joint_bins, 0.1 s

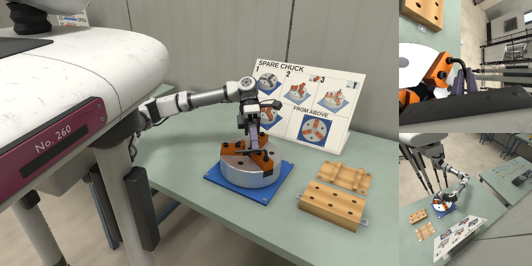R joints -22 80 78 99 39 91 -8, 524 -298 998, -81 -31 -49, -50 -7 86, 7. Torso joints 609. Base. Camera -149 -406 1463, 79 33 -52, 36 -93 -4

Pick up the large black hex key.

135 130 129 120 126 138 132 0 128 128 128 128
